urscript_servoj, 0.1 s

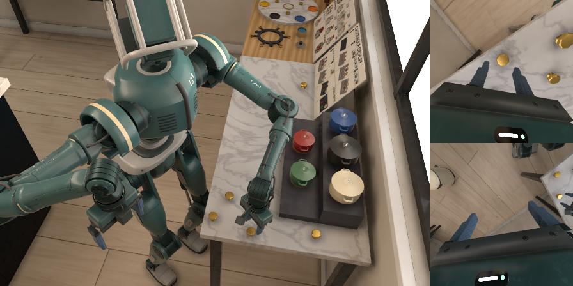R joints 44 94 -11 126 -67 114 -141, 275 -382 380, 0 0 -100, 0 100 0, 110. L joints 71 11 -94 82 73 -80 147, 444 -10 68, 0 0 -100, -96 29 0, 52. Torso joints 459. Base. Camera 737 -598 1216, -41 52 -75, 78 63 1
servoj([0.7643, 1.6356, -0.2005, 2.2014, -1.1751, 1.9890, -2.4565]) # right
rq_move(0) # right
servoj([1.2442, 0.1867, -1.6470, 1.4286, 1.2695, -1.3938, 2.5614]) # left
rq_move(135) # left
set_torso([0.459])
set_base([0.000, 0.000, 0.0000])

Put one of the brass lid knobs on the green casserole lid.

servoj([0.8068, 1.6166, -0.2289, 2.2003, -1.1773, 2.0075, -2.4471]) # right
servoj([1.2320, 0.1801, -1.6570, 1.4198, 1.2592, -1.3787, 2.5714]) # left
set_torso([0.458])
set_base([0.000, 0.000, -0.0003])
